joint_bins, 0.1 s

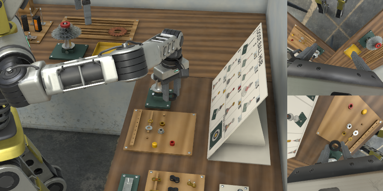R joints 105 24 -117 78 -72 73 121, 524 -140 102, 0 0 -100, -96 -29 0, 36. L joints 131 39 -94 114 128 -97 76, 319 121 324, 0 0 -100, 0 100 0, 110. Torso joints 433. Base. Camera 1 -1300 1046, 28 75 -60, 93 -36 -3

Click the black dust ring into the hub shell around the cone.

129 119 135 119 132 136 106 62 128 128 128 128 128 128 128 255 128 128 128 128
